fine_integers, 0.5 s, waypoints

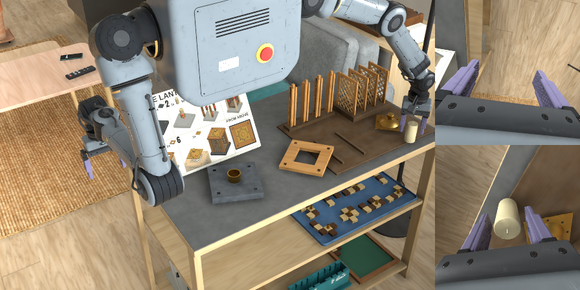R 55 -788 879, 0 0 -100, 76 65 0, 59. L 275 280 1009, 0 0 -100, 0 100 0, 94. Base. Camera -991 533 1966, 72 -36 -59, -48 -87 -5
5532,-78824,87939,-13079,-28548,71,5852,27479,27955,100912,1,31415,-2,9400,0,0,0

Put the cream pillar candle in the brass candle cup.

5534,-78823,87960,-13117,-28552,98,4652,27477,27955,100891,0,31415,0,9400,7,0,4
